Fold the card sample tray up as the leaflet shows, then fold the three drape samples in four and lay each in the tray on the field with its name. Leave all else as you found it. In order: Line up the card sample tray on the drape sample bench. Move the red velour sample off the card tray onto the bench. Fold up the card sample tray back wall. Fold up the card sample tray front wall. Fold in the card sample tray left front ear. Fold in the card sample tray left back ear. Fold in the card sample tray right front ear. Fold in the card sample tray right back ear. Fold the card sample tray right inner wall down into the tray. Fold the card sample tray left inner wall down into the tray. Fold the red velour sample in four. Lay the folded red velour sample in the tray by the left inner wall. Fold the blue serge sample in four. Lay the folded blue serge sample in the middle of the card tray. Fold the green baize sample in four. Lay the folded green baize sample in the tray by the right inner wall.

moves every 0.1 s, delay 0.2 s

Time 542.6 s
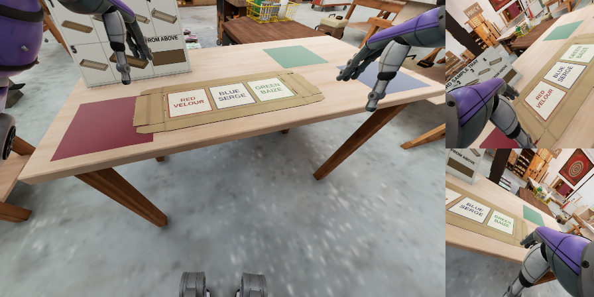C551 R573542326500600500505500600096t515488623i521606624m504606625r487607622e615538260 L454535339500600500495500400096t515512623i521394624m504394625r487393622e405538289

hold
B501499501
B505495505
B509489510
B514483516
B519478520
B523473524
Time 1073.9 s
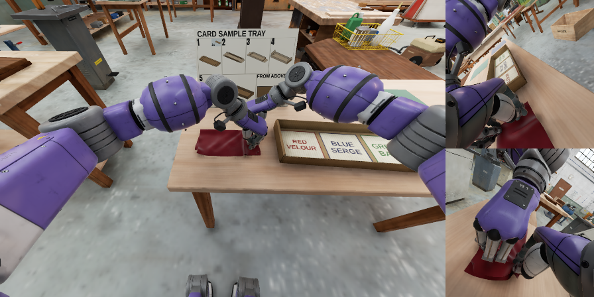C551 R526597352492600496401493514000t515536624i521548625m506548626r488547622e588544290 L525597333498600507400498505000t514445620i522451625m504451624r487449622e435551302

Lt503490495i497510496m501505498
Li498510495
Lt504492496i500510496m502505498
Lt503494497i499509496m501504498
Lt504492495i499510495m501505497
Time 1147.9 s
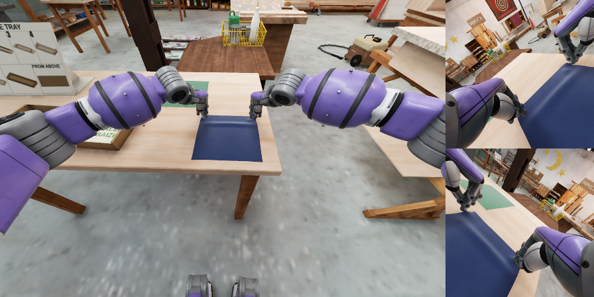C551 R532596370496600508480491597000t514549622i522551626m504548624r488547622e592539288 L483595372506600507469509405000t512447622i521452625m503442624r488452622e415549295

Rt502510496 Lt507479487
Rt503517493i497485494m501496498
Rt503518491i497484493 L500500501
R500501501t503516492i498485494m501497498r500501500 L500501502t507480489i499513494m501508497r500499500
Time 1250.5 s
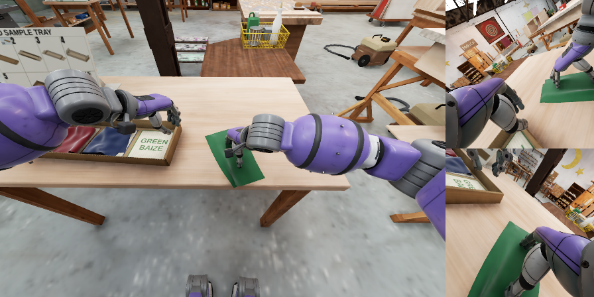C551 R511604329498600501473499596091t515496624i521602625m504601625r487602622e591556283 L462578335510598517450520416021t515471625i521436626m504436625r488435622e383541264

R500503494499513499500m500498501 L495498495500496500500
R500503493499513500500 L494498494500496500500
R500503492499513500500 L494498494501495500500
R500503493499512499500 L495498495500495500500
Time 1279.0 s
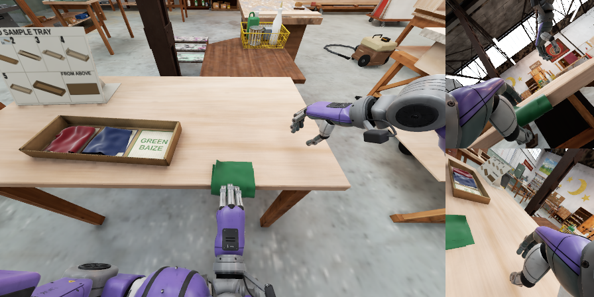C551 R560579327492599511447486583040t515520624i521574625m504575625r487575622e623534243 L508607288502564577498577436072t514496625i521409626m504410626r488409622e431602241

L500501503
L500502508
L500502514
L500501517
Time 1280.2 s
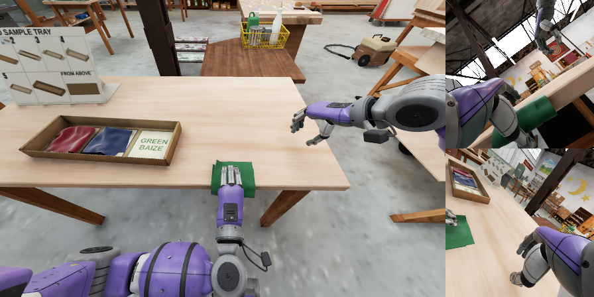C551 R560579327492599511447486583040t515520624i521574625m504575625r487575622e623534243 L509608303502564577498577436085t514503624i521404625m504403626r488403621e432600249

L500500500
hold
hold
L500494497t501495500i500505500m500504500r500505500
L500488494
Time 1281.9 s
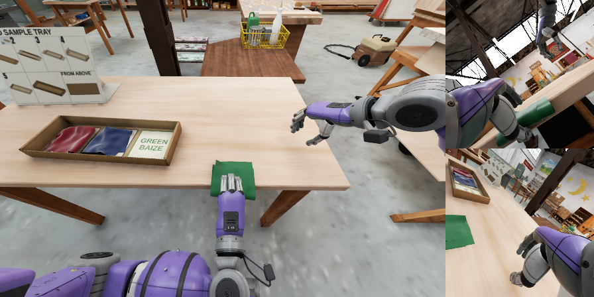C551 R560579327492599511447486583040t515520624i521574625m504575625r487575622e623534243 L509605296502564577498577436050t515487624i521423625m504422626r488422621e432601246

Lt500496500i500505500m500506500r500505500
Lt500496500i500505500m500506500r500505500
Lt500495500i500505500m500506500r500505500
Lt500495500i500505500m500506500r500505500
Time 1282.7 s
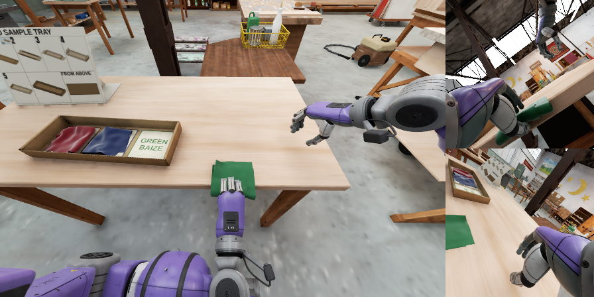C551 R560579327492599511447486583040t515520624i521574625m504575625r487575622e623534243 L509605296502564577498577436025t515476625i521436626m504437626r488435622e432601246

Lt500494500i500506500m500506500r500505500
Lt500494500i500506500m500506500r500505500
Lt500494500i500506500m500506500r500505500
Lt500494500i500506500m500506500r500505500
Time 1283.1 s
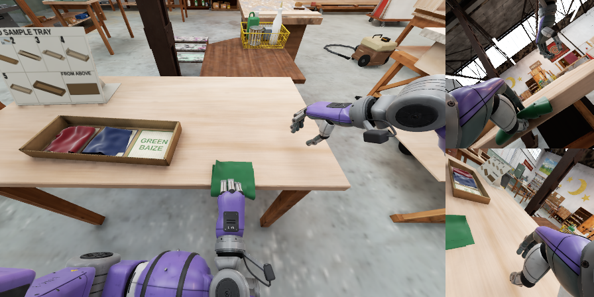C551 R560579327492599511447486583040t515520624i521574625m504575625r487575622e623534243 L509605296502564577498577436011t515470625i521442626m504445626r488441622e432601246

Lt500494500i500506500m500507499r500505500
Lt500493500i500507499r500505500
Lt500491499i500507498m500506498r500505500
Lt501484495i499510496m500507496r500505500
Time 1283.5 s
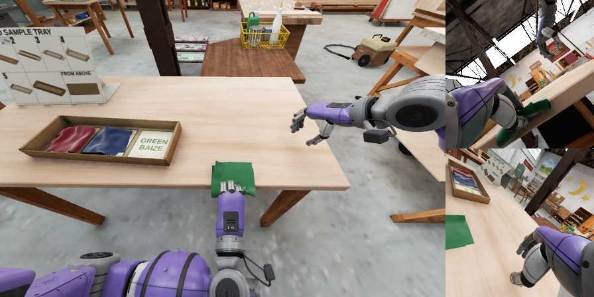C551 R560579327492599511447486583040t515520624i521574625m504575625r487575622e623534243 L509605296502564577498577436005t515467626i521447626m504448627r488447622e432601246

L500501500t503471489i498516493m501512494
Lt504461481i497522489m501515492
Li498521490
Lt504462482
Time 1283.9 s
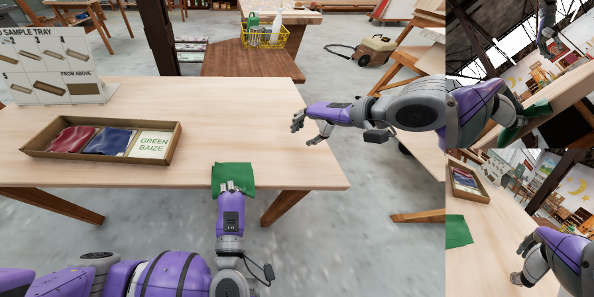C551 R560579327492599511447486583040t515520624i521574625m504575625r487575622e623534243 L509605296502564577498577436002t515466626i521450625m505449627r488451622e432601246

hold
L500500500m498513493
hold
hold
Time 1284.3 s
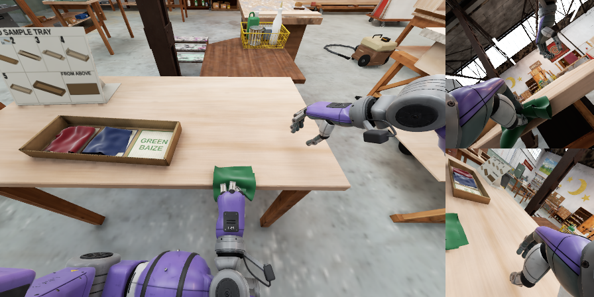C551 R560579327492599511447486583040t515520624i521574625m504575625r487575622e623534243 L509605296502564577498577436000t515465625i521449626m507450627r488451622e432601246

hold
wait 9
L500496500499500500500
L500492501498500500500
L500490501498500500500
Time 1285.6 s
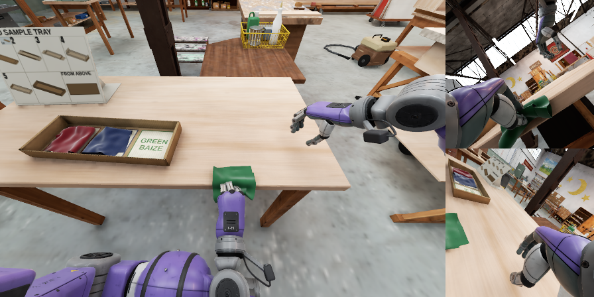C551 R560579327492599511447486583040t515520624i521574625m504575625r487575622e623534243 L509605296502564577498577436000t514465625i521449626m502450627r488452622e432601246

L500490501497500500500
L500487502495500500500
L500483504494500500500
L501482506493500500500e509500508
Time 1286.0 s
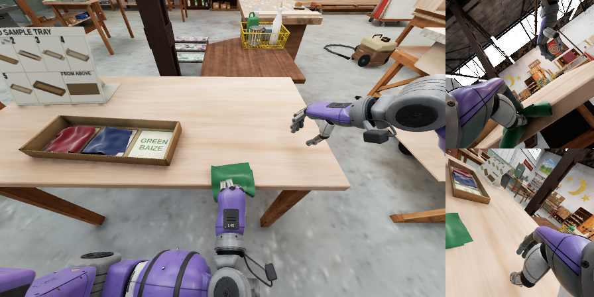C551 R560579327492599511447486583040t515520624i521574625m504575625r487575622e623534243 L509602296502567574498575433000t514465625i521449626m502450627r488452622e432601246

L500482507493500500500e510500510
L500484511492500500500
L500486515492499501500
L500487517492500501500e515501506
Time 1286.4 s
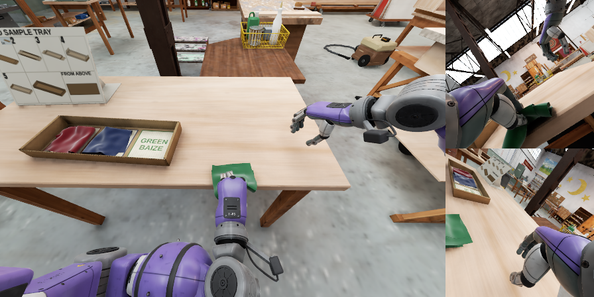C551 R560579327492599511447486583040t515520624i521574625m504575625r487575622e623534243 L509594299502574567498567426000t514465625i521449626m502450627r488452622e437601250

L500488517491500500500e516502500
L500488517491500500500e517501503
L500488518491500500500e517498511
L499487520490503501500e513495519
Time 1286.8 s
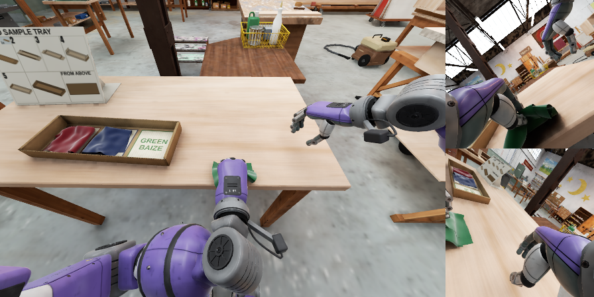C551 R560579327492599511447486583040t515520624i521574625m504575625r487575622e623534243 L509590304501581558497558419000t514465625i521449626m502450627r488452622e442601251

L498486521489506501500e510493524
L497485522488507501500e507489530
L498486522488507501500e507487530
L498485523488507501500e509486528
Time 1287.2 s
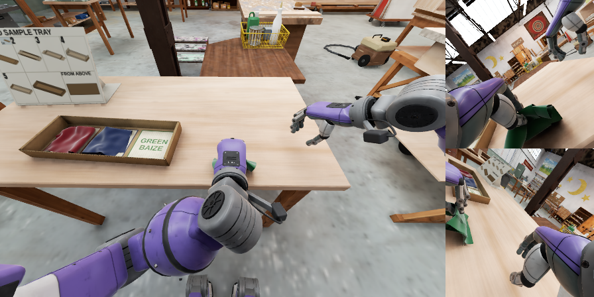C551 R560579327492599511447486583040t515520624i521574625m504575625r487575622e623534243 L509585312502589545493546411000t514465625i521450626m502450627r488452622e447600258

L498487522489508501500
L499490518492512501500
L499495514495515501500e486489517
L498497513497517501500e474486518
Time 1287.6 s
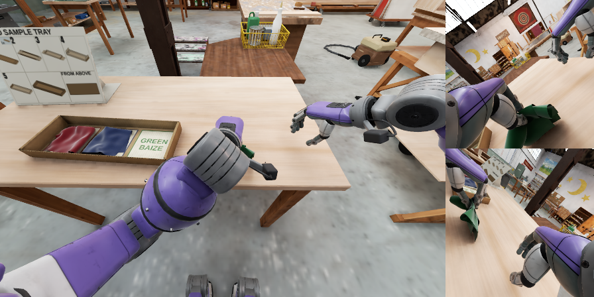C551 R560579327492599511447486583040t515520624i521574625m504575625r487575622e623534243 L508579321505596528481528406000t515465625i521450626m502451627r488452622e451593271

L497497513497518501500e471484518
L497497513497518501500e477486513
L498498513497517501500e484489510
L499499508498510500500
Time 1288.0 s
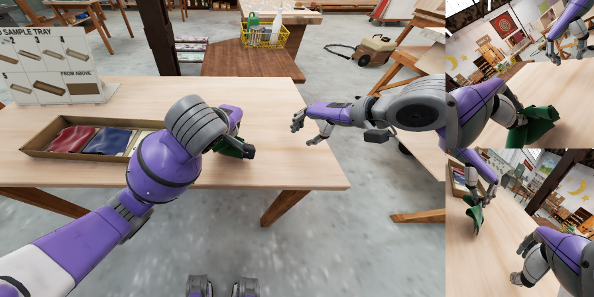C551 R560579327492599511447486583040t515520624i521574625m504575625r487575622e623534243 L508577327509597521458523412000t515465625i521450626m502451626r488452622e441587278

L499500503499504500500
hold
hold
L500500500
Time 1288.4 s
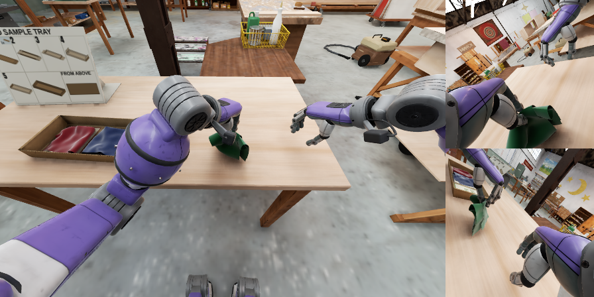C551 R560579327492599511447486583040t515520624i521574625m504575625r487575622e623534243 L507577329511598517447520418000t515465625i521450626m502451626r488452622e439586279

hold
hold
L499499502500507500500
L498499503500513500500
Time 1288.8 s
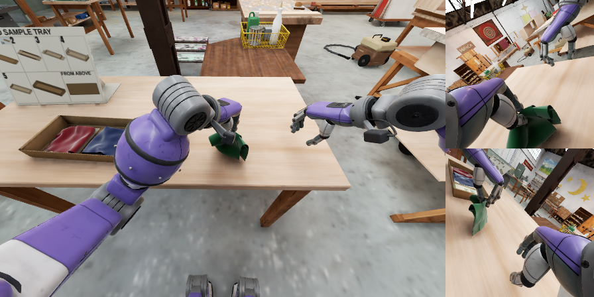C551 R560579327492599511447486583040t515520624i521574625m504575625r487575622e623534243 L507577329511598518447521418000t515465625i521450626m502451626r488452622e439586279

L496500504500516499500
L496500504500517499500
L496500504500516500500
L497500504500516500500
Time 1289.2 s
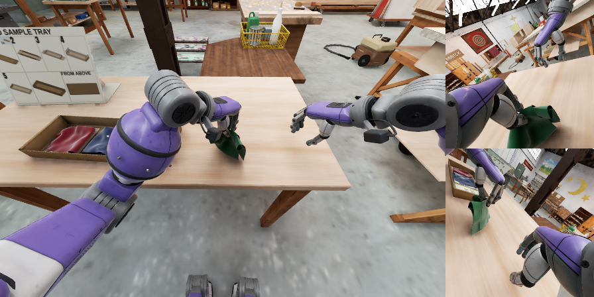C551 R560579327492599511447486583040t515520624i521574625m504575625r487575622e623534243 L506577331515598515431521431000t516465625i521450626m502451626r488453622e434584280

L497500504500516500500
L497500504500516500500
L497500504500517500500
L496501504500517500500
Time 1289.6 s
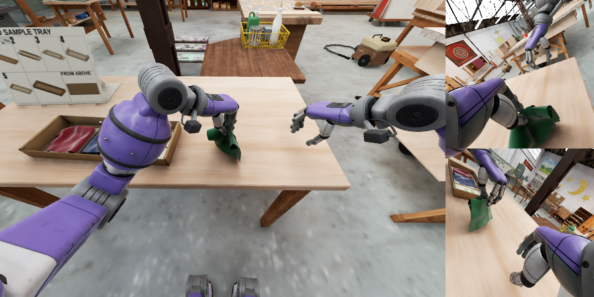C551 R560579327492599511447486583040t515520624i521574625m504575625r487575622e623534243 L505577332517598512418521446000t516465625i521450626m502451626r488453622e431582281

L495502504500516499500
L494502504500515498500
L494502503500515498500
L493502503500516498500
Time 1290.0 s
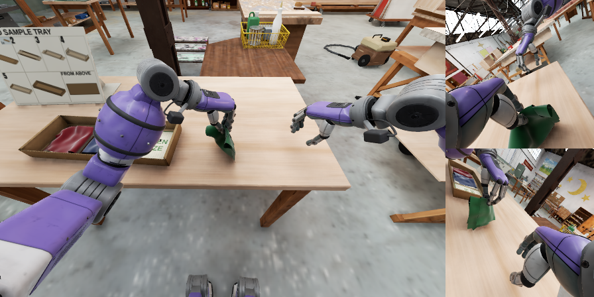C551 R560579327492599511447486583040t515520624i521574625m504575625r487575622e623534243 L504577333520598508408521467000t516465625i521449626m502451626r488453622e428579283

L493503503500516499500
L493504504500515499500
L493503504500515498500
L493503504500515498500
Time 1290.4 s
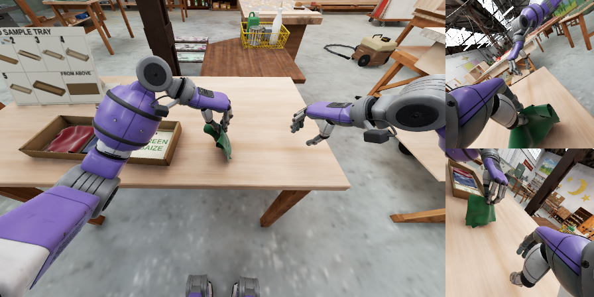C551 R560579327492599511447486583040t515520624i521574625m504575625r487575622e623534243 L501578335524597502403524491000t517465625i521449626m502451626r488453622e428576285

L490505503500511496500
L487508502500506495500
L485510501499502493500
L486510501499502493500
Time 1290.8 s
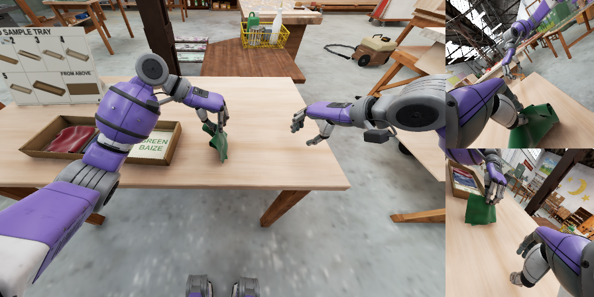C551 R560579327492599511447486583040t515520624i521574625m504575625r487575622e623534243 L497580336529596498405529506000t517465625i521449626m502452626r488453622e427575286

L486510502500502493500
L486510502500502493500
L481510502499501493500
L478509502499501493500
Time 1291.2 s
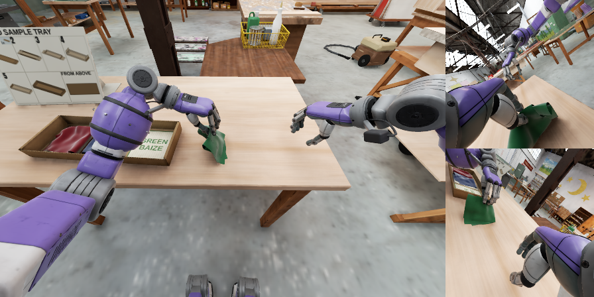C551 R560579327492599511447486583040t515520624i521574625m504575625r487575622e623534243 L491584337539592497409539509000t517465625i521449626m502452626r488453622e425578282

L476509502499500493500
L478508501499500494500
L485505501500500496500
hold
